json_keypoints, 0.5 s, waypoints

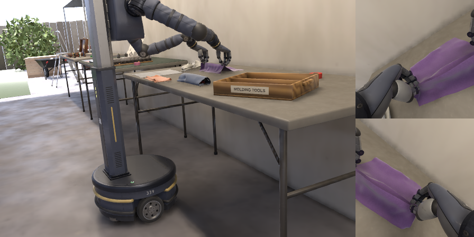R 632 -121 857, 7 7 -100, 99 7 7, 0, tips 16 42 122, 21 57 125, 4 57 125, -12 53 122, -28 55 110. L 617 84 857, 8 -6 -100, -99 -9 -7, 0, tips 16 -43 121, 20 -58 125, 4 -56 124, -12 -54 122, -27 -56 109. Base. Camera -622 -1959 1086, 43 87 -25, 89 -46 -8
{"right": {"points": [624.0, -129.6, 976.6, 621.8, -121.6, 856.5, 641.8, -120.1, 857.9], "thumb": [16.1, 42.2, 122.3], "index": [20.8, 57.4, 125.0], "middle": [3.8, 57.4, 125.0], "ring": [-12.4, 53.2, 121.9], "little": [-27.9, 55.0, 109.5]}, "left": {"points": [608.3, 91.6, 976.0, 607.3, 83.2, 855.9, 627.2, 84.9, 857.3], "thumb": [16.4, -43.3, 121.3], "index": [20.5, -57.5, 124.7], "middle": [4.3, -56.1, 124.0], "ring": [-12.5, -54.4, 121.7], "little": [-27.4, -56.4, 109.3]}, "base": [0.0, 0.0, 0.000]}

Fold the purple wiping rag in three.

{"right": {"points": [606.8, -131.6, 1047.3, 613.7, -123.3, 927.3, 633.4, -121.8, 930.2], "thumb": [17.1, 52.5, 118.1], "index": [20.6, 49.0, 122.1], "middle": [4.4, 53.0, 123.5], "ring": [-12.4, 53.0, 121.8], "little": [-27.8, 54.9, 109.5]}, "left": {"points": [590.8, 90.6, 1047.4, 598.1, 83.0, 927.5, 617.9, 84.7, 930.3], "thumb": [16.4, -52.3, 118.3], "index": [20.6, -49.4, 121.7], "middle": [4.4, -54.6, 123.8], "ring": [-12.5, -53.8, 121.7], "little": [-27.3, -55.4, 109.3]}, "base": [0.3, 0.0, 0.000]}
